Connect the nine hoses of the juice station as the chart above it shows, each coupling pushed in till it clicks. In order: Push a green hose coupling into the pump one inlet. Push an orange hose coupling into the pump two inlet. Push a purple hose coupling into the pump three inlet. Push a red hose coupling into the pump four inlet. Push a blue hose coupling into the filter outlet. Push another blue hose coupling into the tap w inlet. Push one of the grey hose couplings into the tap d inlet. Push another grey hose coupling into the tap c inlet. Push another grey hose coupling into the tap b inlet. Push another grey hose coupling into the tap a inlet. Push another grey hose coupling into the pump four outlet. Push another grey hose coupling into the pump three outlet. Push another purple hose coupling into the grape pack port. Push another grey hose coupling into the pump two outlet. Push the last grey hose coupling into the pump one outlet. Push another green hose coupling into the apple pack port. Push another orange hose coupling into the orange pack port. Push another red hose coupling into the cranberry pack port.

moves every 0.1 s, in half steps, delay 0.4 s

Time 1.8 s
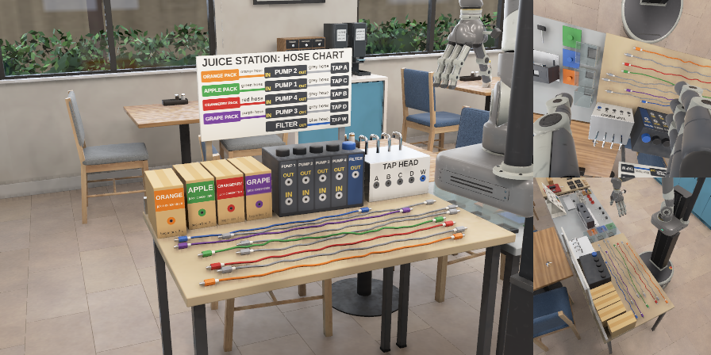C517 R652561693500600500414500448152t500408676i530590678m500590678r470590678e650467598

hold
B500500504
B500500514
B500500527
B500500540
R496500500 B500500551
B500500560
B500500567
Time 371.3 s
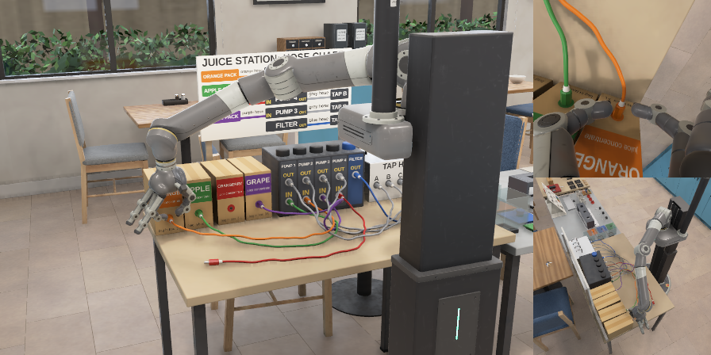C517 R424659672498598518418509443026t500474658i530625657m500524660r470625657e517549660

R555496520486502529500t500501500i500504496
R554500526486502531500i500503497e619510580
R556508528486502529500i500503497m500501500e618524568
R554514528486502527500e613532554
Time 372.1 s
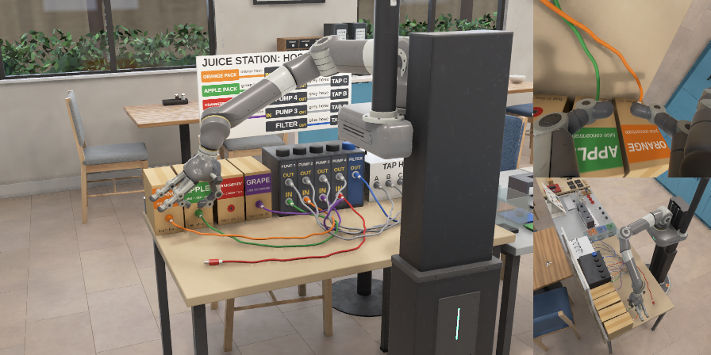C517 R444654675465593505420473446024t500475658i530622659m500522660r470625657e557544692

Re512506503
R502500502
hold
hold
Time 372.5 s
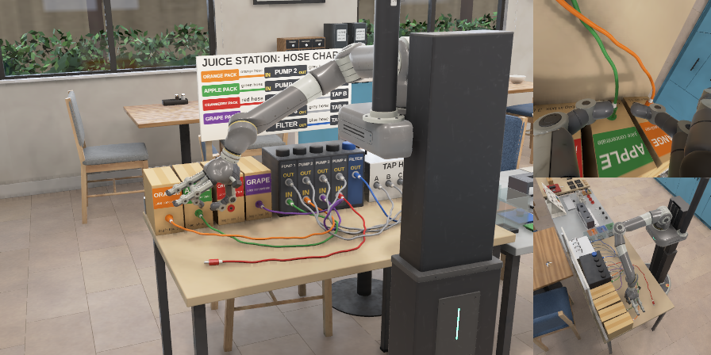C517 R452656679454589501423461449024t500475658i530622659m500523660r470625657e569549696

R496506506
R489512513
R484520523
R480524529
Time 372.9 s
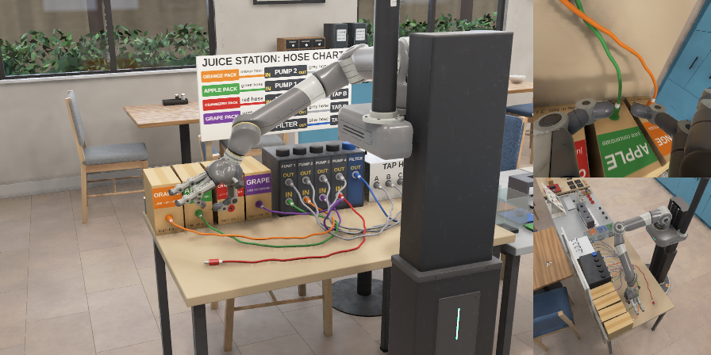C517 R452656679454589501423460450024t500475658i530622659m500523660r470625657e570549696

R480524523
R483524515
R487522509
R488520503
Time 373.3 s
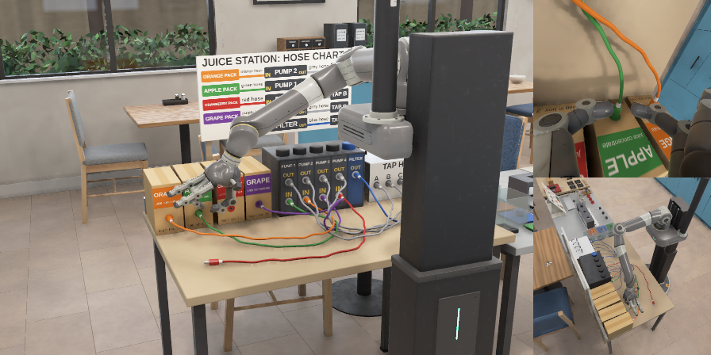C517 R450660683454589501423460450024t500475658i530622659m500523660r470625657e567552694

R490516501
R494512502
hold
hold
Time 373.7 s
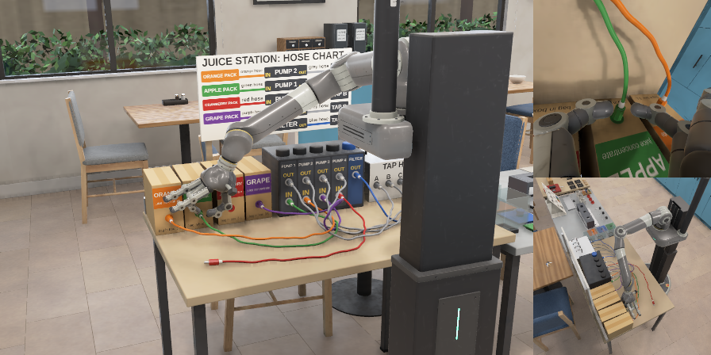C517 R446665686454589500423460450024t500475658i530622659m500523660r470625657e563555693

Rt500504500i500503498m500496500
Rt500505500m500495500
Rm500495500
Rt500504500m500495500
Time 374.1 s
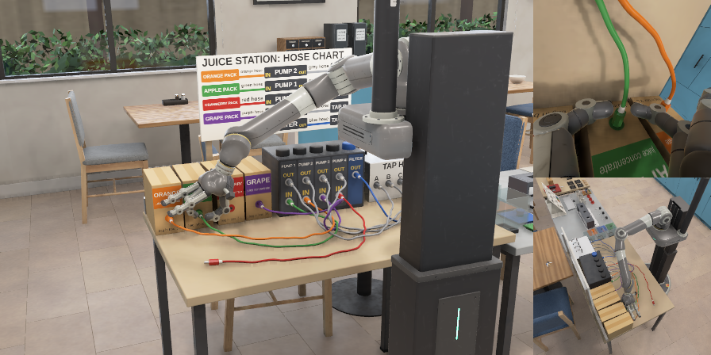C517 R445667686454589500423460450024t500475658i530622659m500523660r470625657e562557692

Rm500495500
Rt500498500m500495500
Rm500495500
Rt500503498i500499501m500494497r500499501
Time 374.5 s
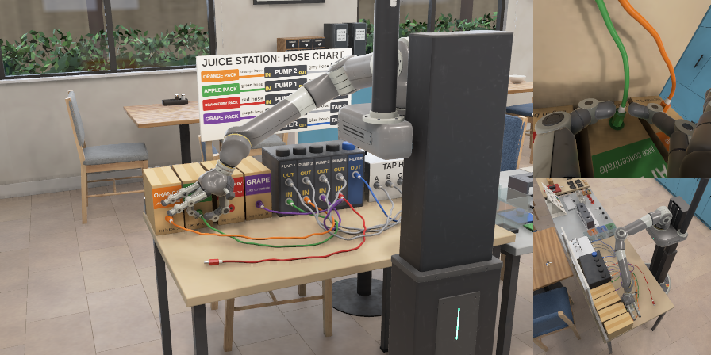C517 R445667686454589501423460450015t500479658i530624657m500518660r470625657e562557692

R500500500t500512495i500494505m500485491r500496503
Rt500518491i500493506m500477484r500493506
Rt500518490i500492506m500475482r500493506
Rt500518490i500492506m500474482r500492506
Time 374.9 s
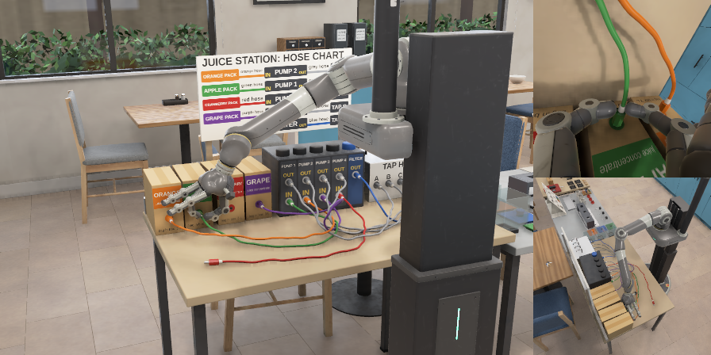C517 R445667686454589501423460450011t500479658i530625657m500513661r470625657e562557692

Ri500492506r500492506
Ri500492505r500492506
Ri500492505r500492505
Ri500492505m500473481r500494504
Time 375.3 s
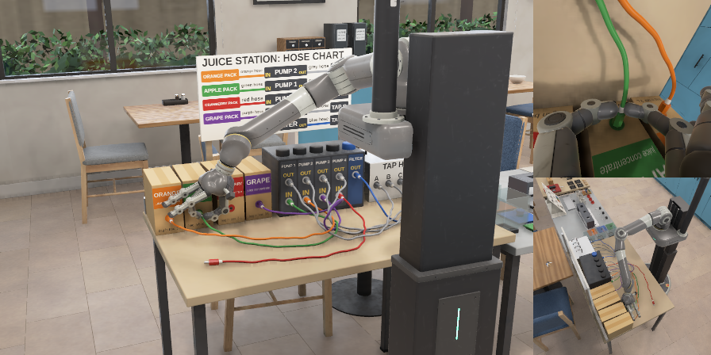C517 R445667686454589501423460450007t500482657i530618663m500512660r470619662e562557692

Ri500492505
Ri500492504r500496502
Ri500493503r500497501
hold
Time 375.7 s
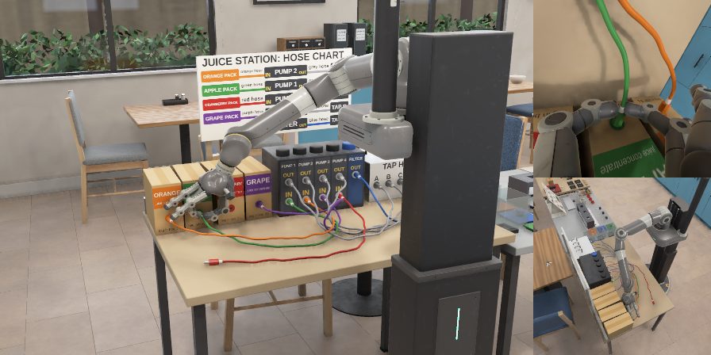C517 R445667686454589501423460450006t500483657i530607670m500512660r470607671e562557692

Rt500518490i500497502r500496502
Rr500494503
hold
hold
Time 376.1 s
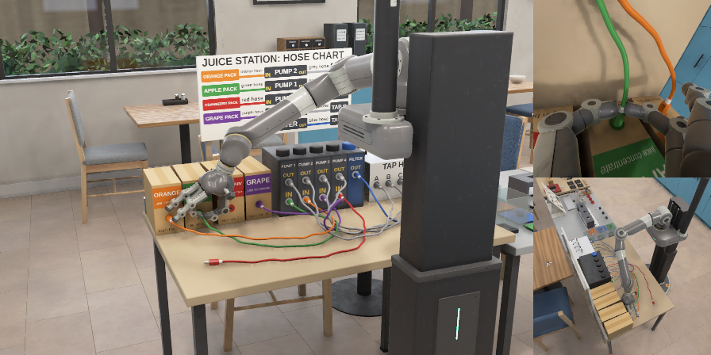C517 R445667686454589501423460450006t500483658i530597675m500512660r470603673e562557692

R496498502i500499500r500497501
R494498504e500508498
R493498508e500508498
R491500511
R491498513
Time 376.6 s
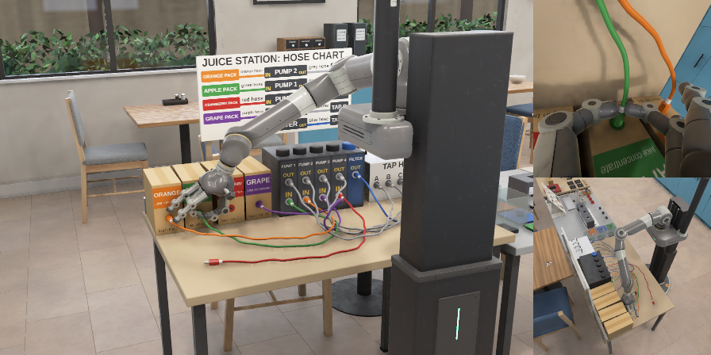C517 R445667686454589501423460450006t500483658i530595677m500512660r470597675e562557692

R491498515
hold
hold
R495498508
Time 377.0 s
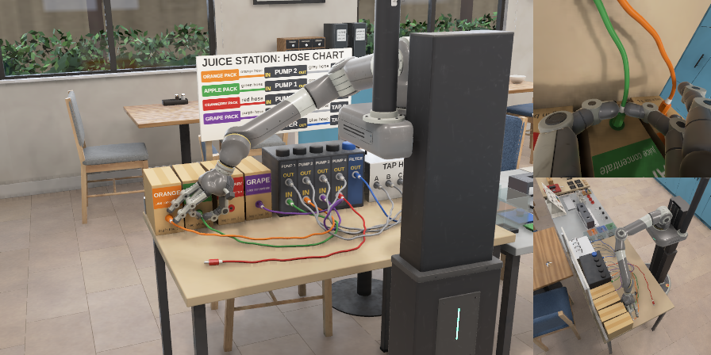C517 R445667686454589500423460450006t500483658i530594677m500513660r470595676e562558692

R498498502t500517490i500501500
Rt500511493i500508496m500481487r500508496
R496498502t500500498i500517491m500497495r500517491
Rt500492500i500522486m500509499r500522487
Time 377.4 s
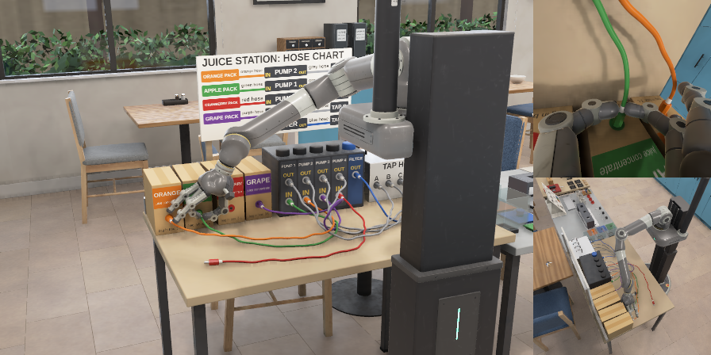C517 R444667686454589500423460450006t500483657i530594676m500513660r470595676e562558692

Rt500491501i500520486m500512500r500522485
R498498500500498500500t500492502i500515489m500512501
Rt500496501m500505501
Rt500499500
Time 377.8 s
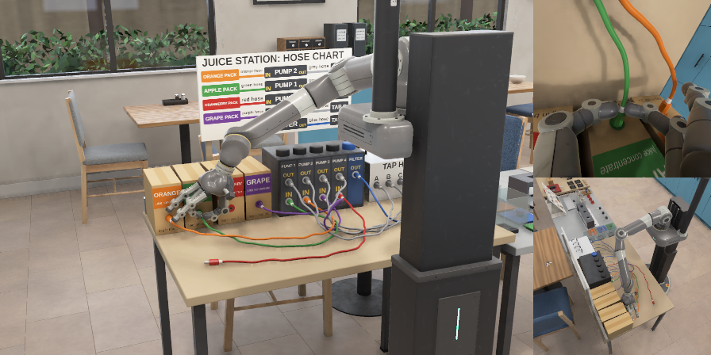C517 R444667686454589501423460450008t500481657i530606671m500513659r470607670e562558692

R500500500
Rm500499500
Ri500502498
hold
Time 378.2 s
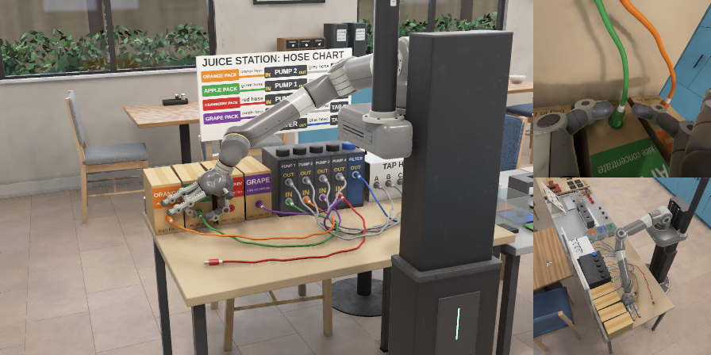C517 R444667686454589500423460450027t500474658i530624658m500525660r470624658e562557692

R502500502
hold
R502496500
R506490498
R510482495
R515476489i500503497
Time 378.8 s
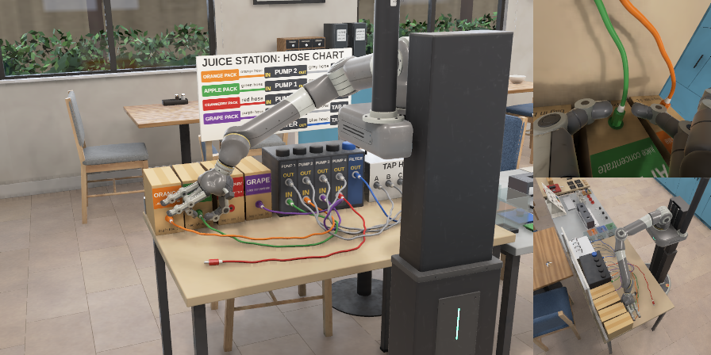C517 R444667686454589500423460450026t500474658i530623659m500524660r470624657e562557692

R523468482
R530464472500498500500i500502498
R531462460500492498500t500503499i500501499m500496499r500499501e525468512
R529466454500488496500t500502500i500502498m500498500r500501499e514472507
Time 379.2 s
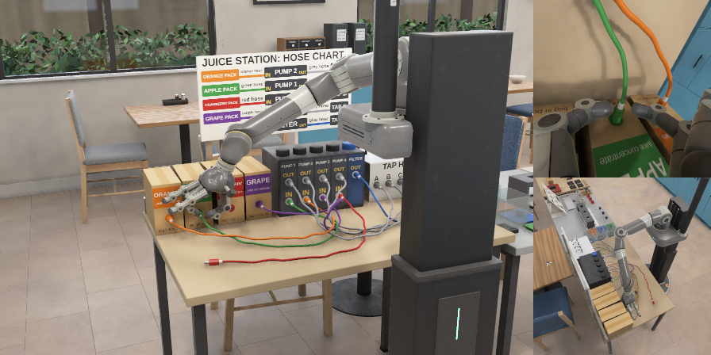C517 R446664686454589500423460449026t500474658i530623659m500524660r470624657e563556693

R521470451500482494500t500503499i500501499m500495498r500499501e500468502
R515474451503476492500t500501500i500503497m500500501r500501499e490468499
R511480453503472492500t500502499i500502498m500496499r500499501e482470497
R509482457503468492500t500500501i500505496m500502501r500500499e478468496
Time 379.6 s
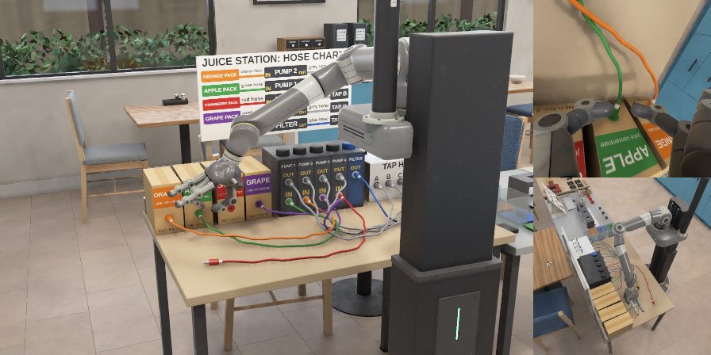C517 R452656678454589499425461447024t500475658i530622660m500522660r470624658e568549695

R507482458505466490500e476472494
R507488456505466490500i500504496r500502498
R505492458505466492500i500501499r500505496
R507498458505466492500
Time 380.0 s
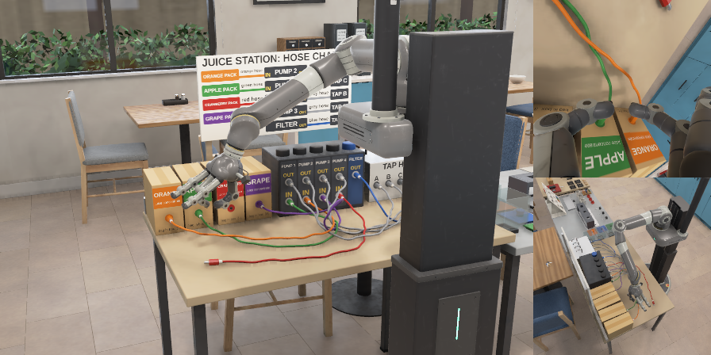C517 R456651667460591492437466430019t500477657i530621660m500519659r470623659e566540695

R507500462505466492500r500503497
R507502462507468492500
R507502462507468492500
R506502464507466492500
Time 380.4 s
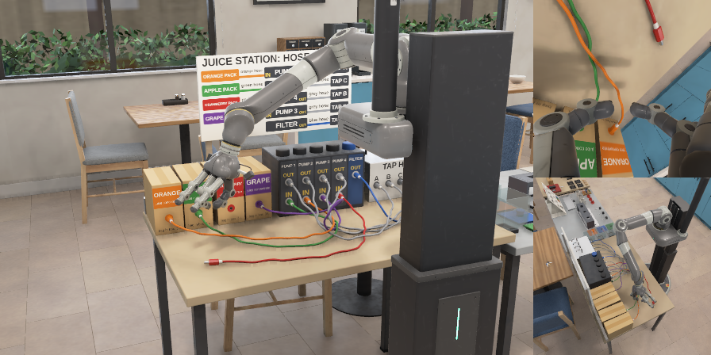C517 R457649657469594487456473414022t500476658i530625657m500522660r470624657e561536693

R506504464508466495500e471494486
R506504466508468495500
R506504464508468495500
R507506462508468497500
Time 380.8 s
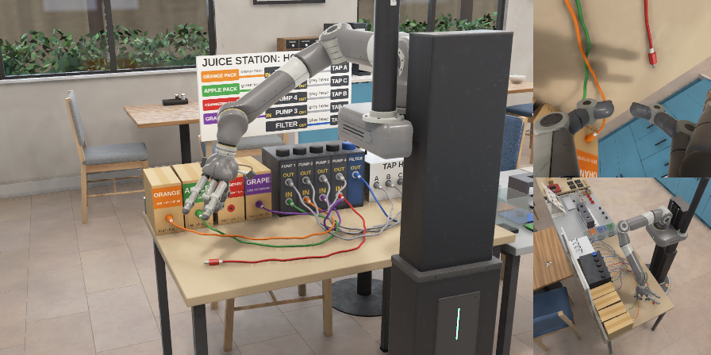C517 R459649649478596485478480405022t500476658i530625657m500522660r470625657e553532690

R509514459508468497500
R509520457508470497500
R507528450508472499500e460510475
R505532450508472499500e462512475
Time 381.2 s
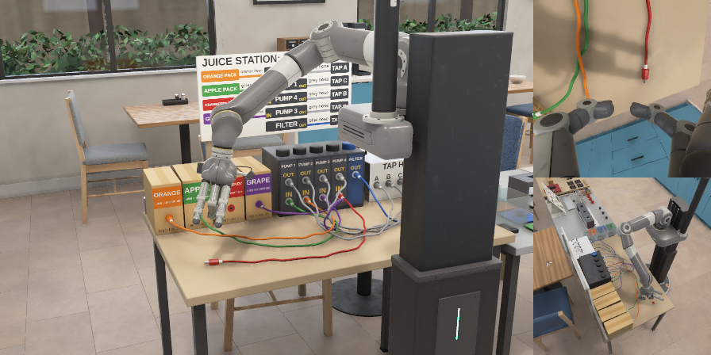C517 R461651641484598486503487401022t500476658i530625657m500522660r470625657e547531687

R507532454506478498500e464514475
R509528463506484500500e471514480
R506520474504488500500
R503512484502492500500
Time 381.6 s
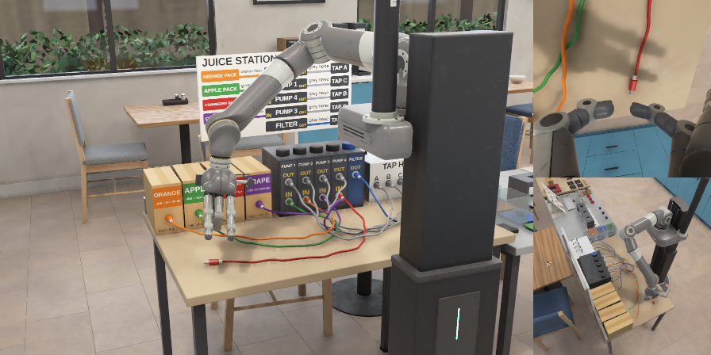C517 R462656632488599489522492403022t500476658i530625657m500522660r470625657e540531683

R501508492
R500502496
hold
hold
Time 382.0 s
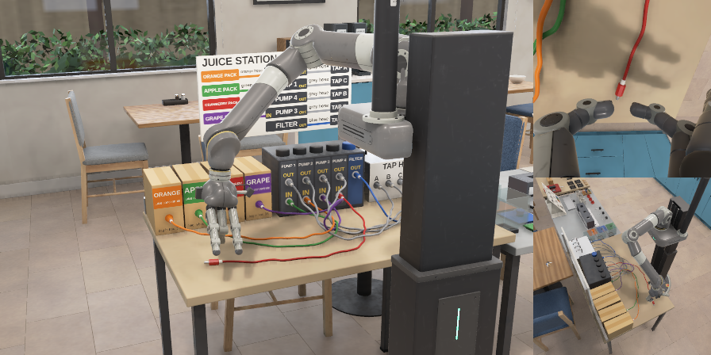C517 R463662624490599492535496406022t500476658i530625657m500522660r470625657e533534678

R504514502
R506530502
R508546503
R510554505
R510556503e498542498
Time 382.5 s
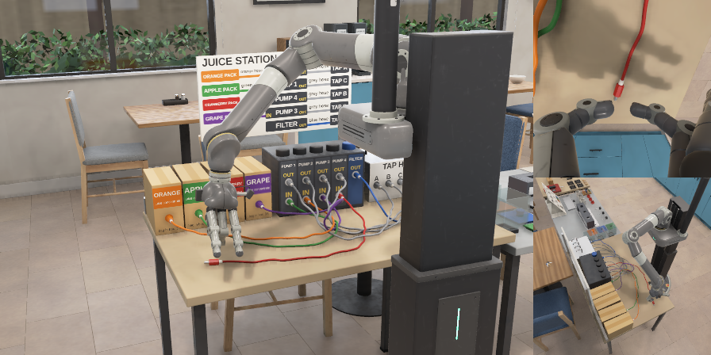C517 R463662624490599492535496406022t500476658i530625657m500522660r470625657e533534678

R504546502e500540498
R502530500e500526498
R500516502e496512496
R500508500
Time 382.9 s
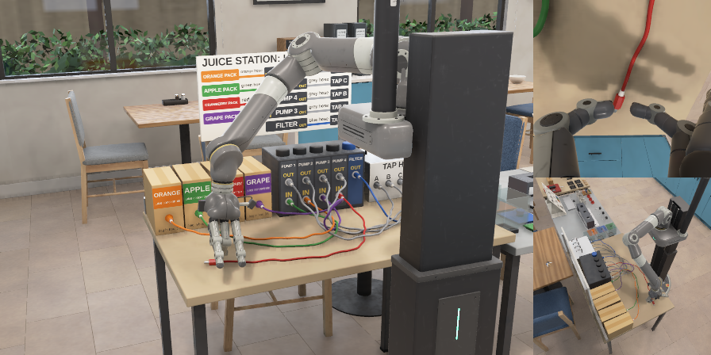C517 R465671624490599492535495406022t500476658i530625657m500522660r470625657e532540677

hold
hold
hold
Rt500503500m500496500
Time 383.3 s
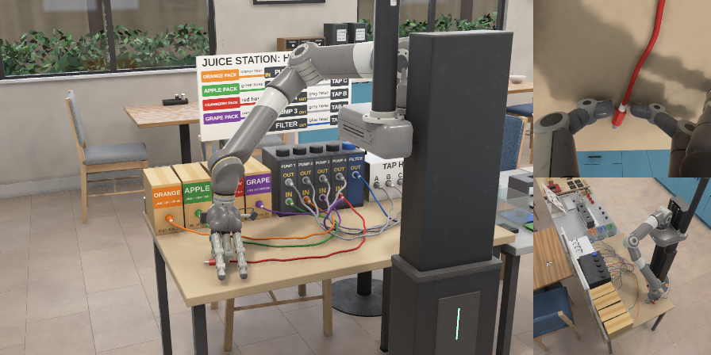C517 R465679625490599492535496406021t500477658i530625657m500522660r470625657e531546676

Rt500504500m500495500
Rm500495500
Rt500503501m500495500
Rt500503501m500495500
Rm500499500
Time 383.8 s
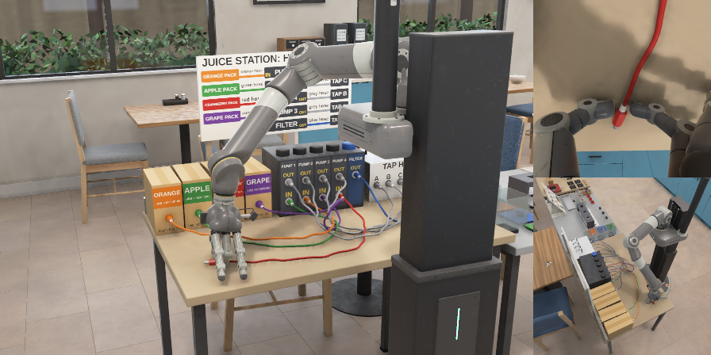C517 R465679625490599492534496406018t500478657i530625657m500520660r470625657e531546676

Rt500504498i500497502m500491495r500497503
Rt500509494i500493506m500481488r500493506
Rt500516490i500493506m500473482r500493506
Rt500514492i500492506m500476485r500492506
Rt500511495i500492506m500481489r500492506
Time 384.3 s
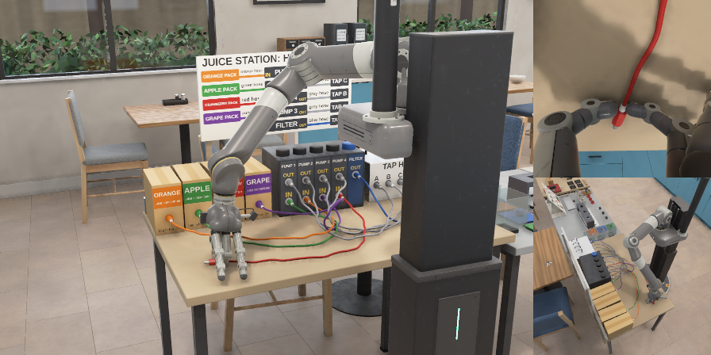C517 R465679625490599492535496406010t500481658i530624657m500515660r470625657e531546676

R500500502i500492506r500492506
Rt500512494i500492506m500479487r500492505
R500500502t500515492m500475484r500492505
R500494502t500516491i500492506m500474482r500492505
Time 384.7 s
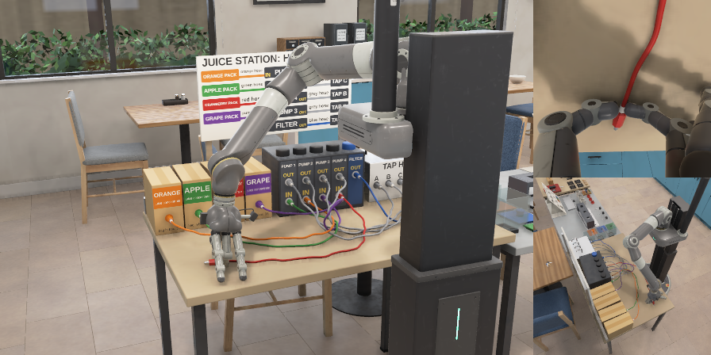C517 R465679624490599492535495406006t500483656i530619662m500513659r470618663e531546676

R500486502r500492505
R500472502500502502500i500492505r500493504
R502460504500504500500t500513493i500492505m500477486
R503446514500508500500t500509496i500492505m500482491r500495502
